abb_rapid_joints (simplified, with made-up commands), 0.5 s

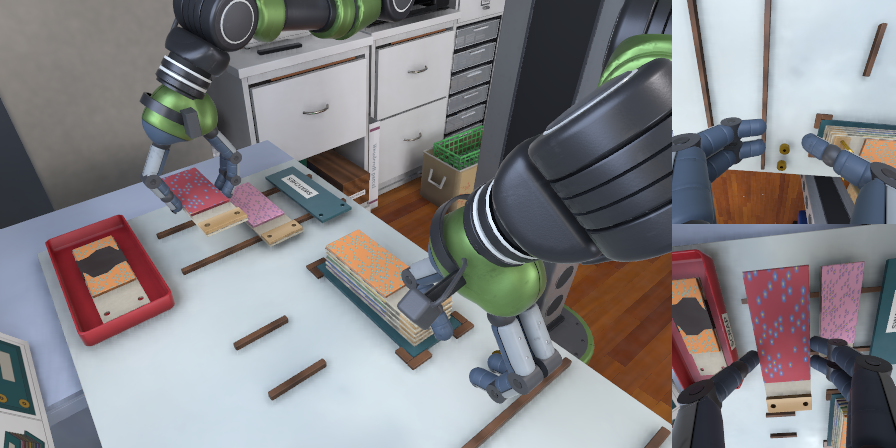R joints -16 11 90 -11 -62 -163, 591 -93 99, 0 0 -100, -100 -1 0, 53, tips 0 -35 145, 12 35 146, -12 35 146. L joints 21 13 89 40 -112 81, 515 315 104, 0 0 -100, 0 -100 0, 34, tips 0 26 129, 12 -25 131, -12 -25 131. Torso joints 663. Base. Camera 749 465 446, -46 -66 -60, -81 59 -3
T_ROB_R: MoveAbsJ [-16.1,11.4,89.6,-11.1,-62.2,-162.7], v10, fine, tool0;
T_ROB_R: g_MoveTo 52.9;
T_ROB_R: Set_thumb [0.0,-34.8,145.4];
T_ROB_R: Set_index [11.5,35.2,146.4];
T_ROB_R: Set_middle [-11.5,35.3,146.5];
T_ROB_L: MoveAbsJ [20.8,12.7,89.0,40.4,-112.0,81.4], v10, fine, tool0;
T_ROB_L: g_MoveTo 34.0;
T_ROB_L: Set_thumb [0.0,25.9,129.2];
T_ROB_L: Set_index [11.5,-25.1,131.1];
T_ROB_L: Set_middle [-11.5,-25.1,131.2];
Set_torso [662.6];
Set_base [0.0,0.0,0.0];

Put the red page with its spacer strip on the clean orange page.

T_ROB_R: MoveAbsJ [-23.2,10.5,93.3,-15.5,-66.6,-156.0], v150, fine, tool0;
T_ROB_R: g_MoveTo 38.2;
T_ROB_R: Set_thumb [0.0,-28.0,144.5];
T_ROB_R: Set_index [11.5,29.9,145.5];
T_ROB_R: Set_middle [-11.5,29.8,145.8];
T_ROB_L: g_MoveTo 34.1;
T_ROB_L: Set_thumb [0.0,26.8,129.5];
T_ROB_L: Set_index [11.5,-25.2,131.0];
T_ROB_L: Set_middle [-11.5,-25.2,131.1];
Set_base [0.1,-0.1,0.0];
